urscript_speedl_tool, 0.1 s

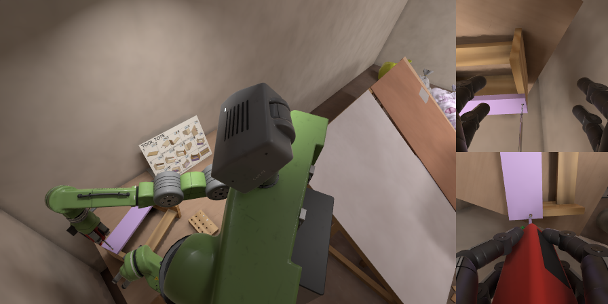R -476 841 325, 1 100 -4, 92 -2 -40, 18, tips 21 -16 144, 18 19 146, -18 16 145, -18 -16 145. L -339 918 233, -42 89 18, -45 -3 -89, 103, tips 19 59 147, 18 -60 147, -18 -60 147, -18 59 147. Base. Camera 1158, 3 74 68, 100 -3 0

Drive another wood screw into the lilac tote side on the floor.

speedl(in_tool([0.002, -0.006, -0.001, 0.00, 0.00, 0.00]), a=5) # right
rq_move(248) # right
set_thumb([0.000, 0.000, 0.000]) # right
set_index([0.000, 0.000, 0.000]) # right
set_middle([0.000, 0.000, 0.000]) # right
set_ring([0.000, 0.000, 0.000]) # right
speedl(in_tool([0.000, 0.000, 0.000, 0.00, 0.00, 0.00]), a=5) # left
rq_move(46) # left
set_thumb([0.000, 0.000, 0.000]) # left
set_index([0.000, 0.000, 0.000]) # left
set_middle([0.000, 0.000, 0.000]) # left
set_ring([0.000, 0.000, 0.000]) # left
set_base([0.000, 0.000, 0.00])
